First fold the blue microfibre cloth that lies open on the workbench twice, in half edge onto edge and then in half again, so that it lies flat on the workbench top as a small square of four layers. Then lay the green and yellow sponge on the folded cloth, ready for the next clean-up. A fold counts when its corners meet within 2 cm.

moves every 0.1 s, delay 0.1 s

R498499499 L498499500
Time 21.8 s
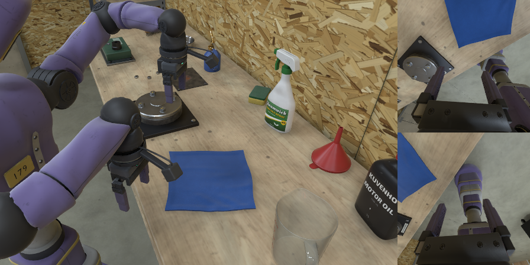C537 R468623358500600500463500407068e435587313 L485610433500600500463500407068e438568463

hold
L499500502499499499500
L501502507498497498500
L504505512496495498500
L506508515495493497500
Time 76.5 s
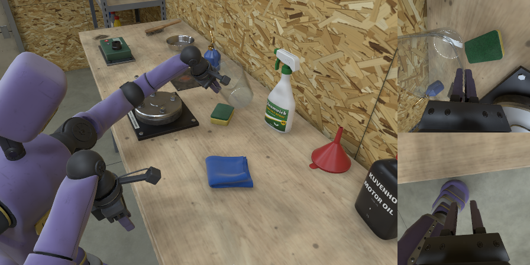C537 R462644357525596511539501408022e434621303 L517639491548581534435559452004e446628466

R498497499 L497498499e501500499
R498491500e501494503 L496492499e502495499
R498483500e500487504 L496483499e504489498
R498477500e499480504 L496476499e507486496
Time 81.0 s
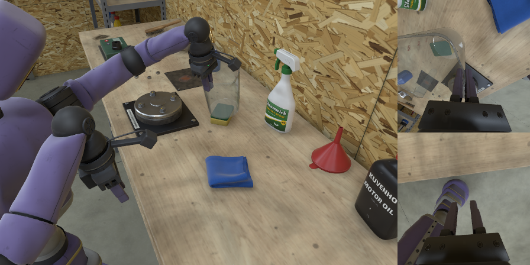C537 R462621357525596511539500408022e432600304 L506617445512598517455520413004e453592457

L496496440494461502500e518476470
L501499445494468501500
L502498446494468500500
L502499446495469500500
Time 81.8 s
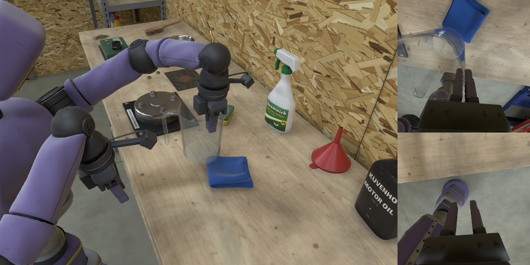C537 R462621357525596511539501408022e432600304 L507617399496600506553507415004e465582431

L501507464500469500500e509502466
L501509464500468499500e508503466
L501509464500468499500
L501509464500468500500
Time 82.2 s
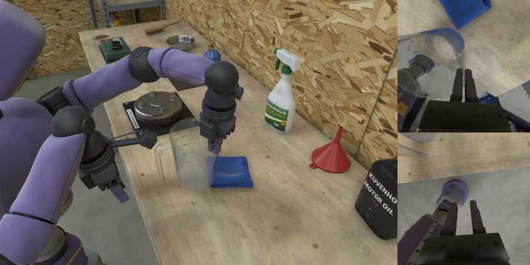C537 R462621357525596511539501408022e432600304 L509621384494600504586507450004e468582418

L501510464500468500500
L500514469500473499500
L499521476500482499500
L498524485500491500500
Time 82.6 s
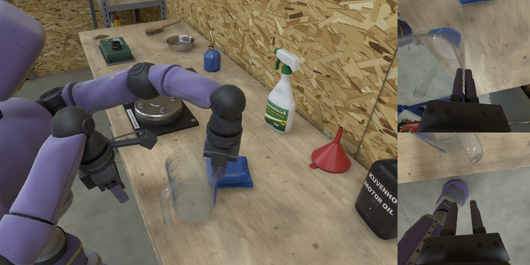C537 R462621357525596511539501408022e432600305 L510628371494600501599506486004e469587406

L497524494500496500500
L497520500
L497514501
L496507501
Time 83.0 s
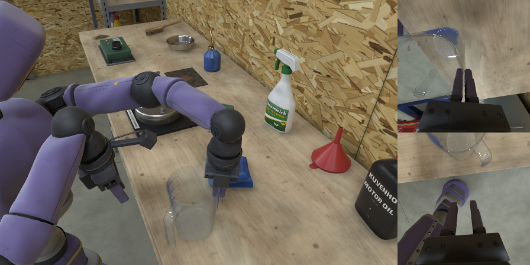C537 R462621357525596511539501408022e432600305 L510637369494600501599506490004e471591407

hold
hold
L497501500
hold
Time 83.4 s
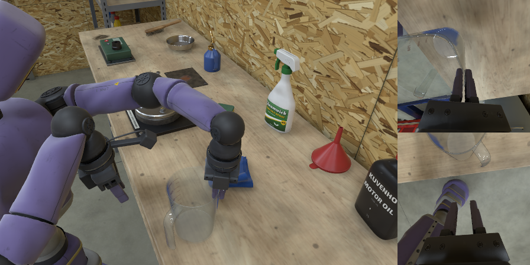C537 R462621357525596511539501408022e432600305 L510637369494600501599506490004e471591407

hold
L497503500
L497504500500500500530
hold
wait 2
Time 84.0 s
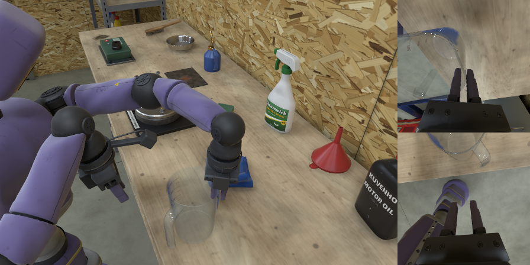C537 R462621357525596511539501408022e432600305 L510639369493600500599507489024e471592407

hold
hold
L497494501500501500500
L498484501500502500500
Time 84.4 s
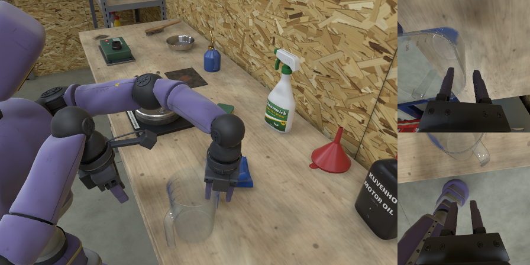C537 R462621357525596511539501408022e432600304 L510638369493600501599507489034e471591407

L496476502499507499500
L493472503498517498500
L487476508498524497500
L479486513498527497500e496487528
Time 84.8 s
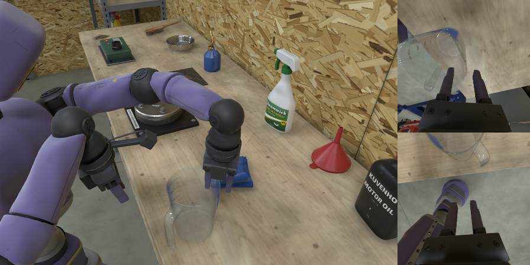C537 R462621357525596511540501408022e432600305 L509628370495600500596504471034e470586411

L473495516498527497500
L472500518498526497500
L472501518498526497500
L472501517498526497500
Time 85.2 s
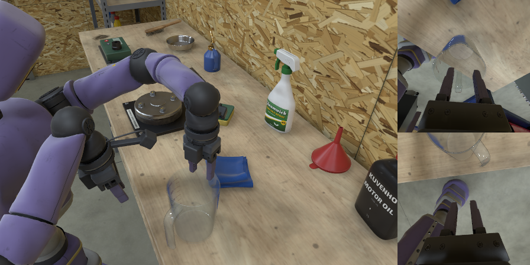C537 R462621357525596511540501408022e432600304 L498626377501600497577498436034e467583428

L474501515498524498500
L479501512499519499500
L486501507500512499500
L493501502500505500500
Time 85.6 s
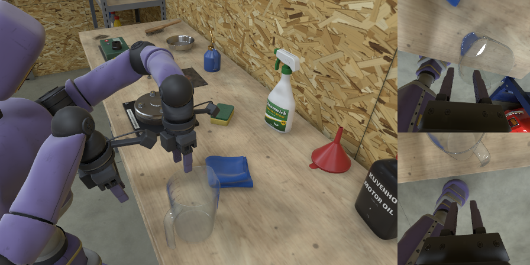C537 R462621357525596511540501408022e432600304 L489627383504600494552493415034e464585437

hold
hold
hold
L498499500
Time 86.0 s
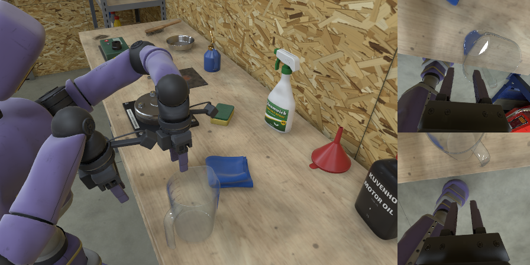C537 R462621357525596511539501408022e432600304 L488627384503600494550493414034e464585438

L499499500
L500498500
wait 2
L498499500
hold
L498501500
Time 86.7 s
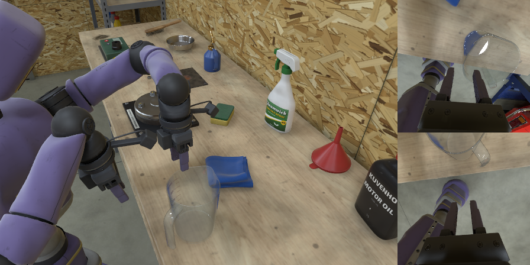C537 R462621357525596511539501408022e432600304 L489626384503600494550493414034e464585438

L498507499
L499514499
L499518499e503505498
L498519499500499500500e503505498
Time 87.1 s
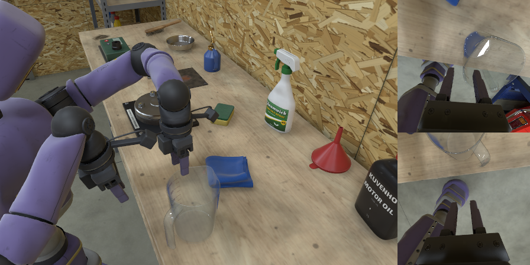C537 R462621357525596511539501408022e432600304 L489632384503600494550494414034e465587438

L498516499e503505498
L499512499
L498506500
L498502500
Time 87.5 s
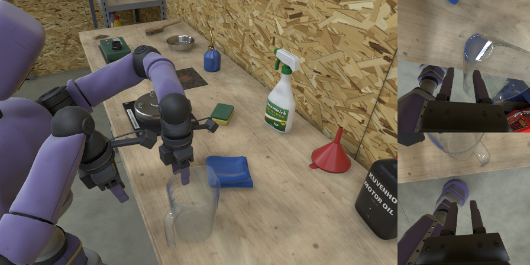C537 R462621357525596511539501408022e432600304 L489638383503600494551494414034e466588438

hold
L499499499500500499466
hold
L498499500500500500500
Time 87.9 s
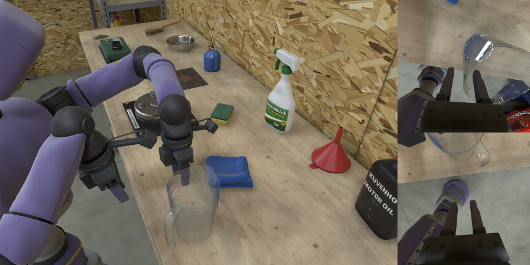C537 R462621357525596511539501408022e432600304 L489638383504600494551493414020e466588438

hold
hold
hold
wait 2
L500490499500498499500
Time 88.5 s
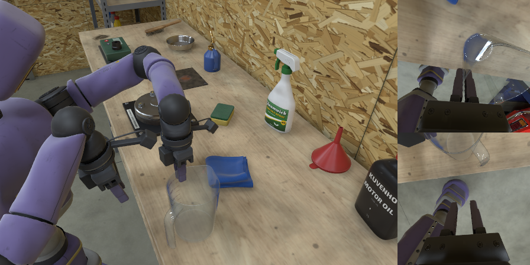C537 R462621357525596511539501408022e432600304 L489638383503600494551493414004e465588438

L505482497499496498500
L518482490496491496500
L531487483494487495500
L540494479494485493500
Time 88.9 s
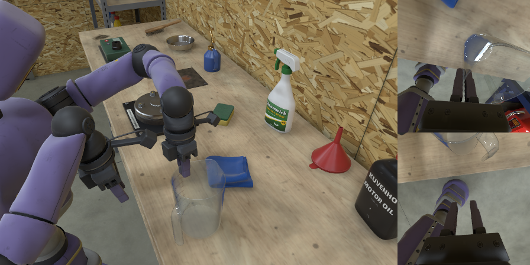C537 R462621357525596511539500408022e432600304 L495632381507599491559488420004e467586434

L543500478494484492500
L544502478493484492500e509505468
L543502479493484492500e508506465
L542503480493484492500e508511462
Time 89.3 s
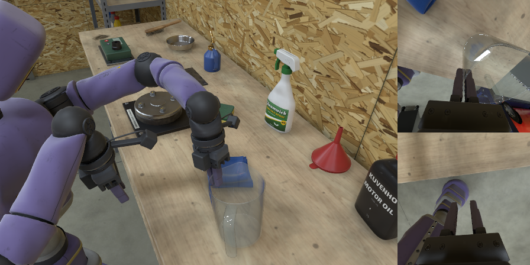C537 R462621357525596511539501408022e432600305 L515632371519597486575476438004e470588421

L538505481494486493500e506515459
L527511487496491495500
L514515493
L504513497
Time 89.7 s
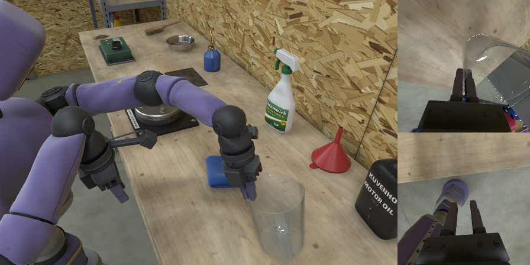C537 R462621357525596511539501408022e432600305 L530636364529594483582467454004e472594408

L499508500
L498503501
hold
L497500500
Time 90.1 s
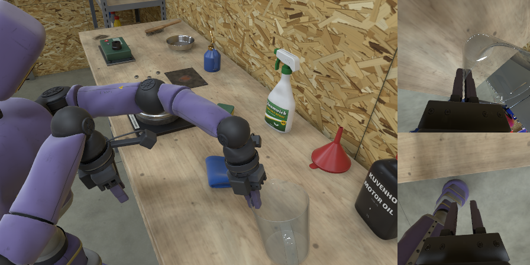C537 R462621357525596511540501408022e432600304 L531640364529594483582466454004e472595408

hold
hold
hold
L497502500500500500514
L497502500500500500509
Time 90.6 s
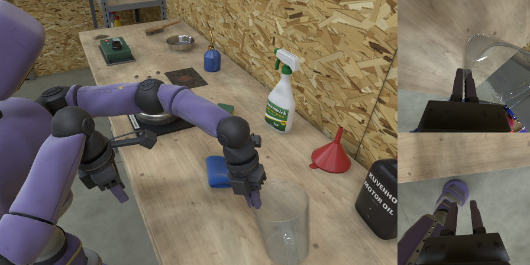C537 R462621357525596511539501408022e432600304 L531640364530594483582466454004e472595408

L498501500500500499515
L500499499499500498500
L502498498498500497518
L503498497498500496500
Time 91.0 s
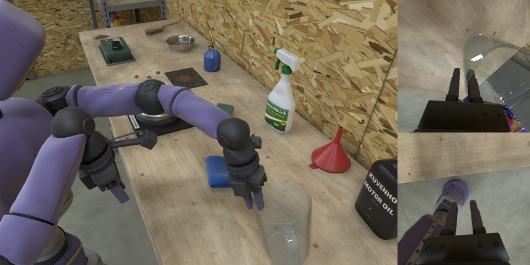C537 R462621357525596511539501408022e432600304 L532640363531593482581464454027e472596407

L503498497497500495509
L504498496497500495500
L505498496497500495509
L505499496497500494500
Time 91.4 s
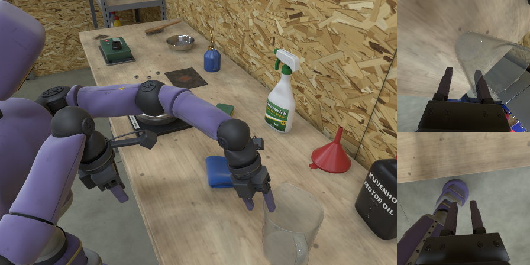C537 R462621357525596511539501408022e432600304 L535640361537590478579457456047e472597407

L504498497497500494509
L503498497498500496500
L502499498498500497500
hold
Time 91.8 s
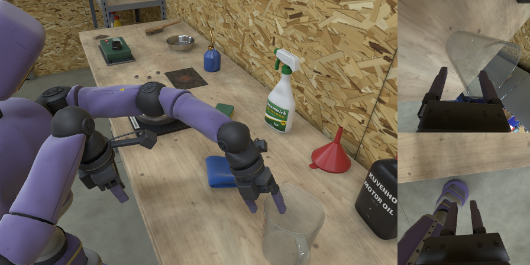C537 R462621357525596511539501408022e432600304 L538639360543587475575450457058e472597407

L497499500
hold
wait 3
L496500501
L495500502
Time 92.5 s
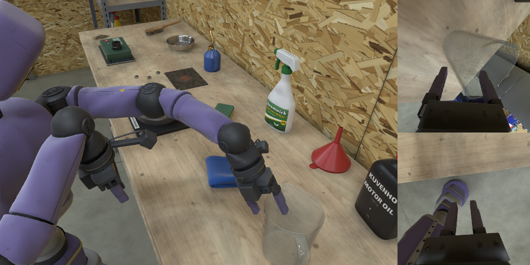C537 R462621357525596511539501408022e432600304 L538639359544586474575449458058e473597407

hold
hold
L497499500
hold
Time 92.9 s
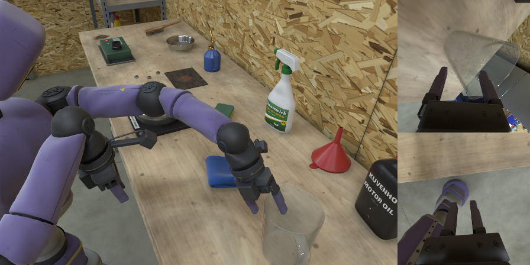C537 R462621357525596511539501408022e432600304 L538639360544586474575449458058e473597408

L494494502
L489485505501500500500
L484475512503499500503
L480469521506498501500e494477516
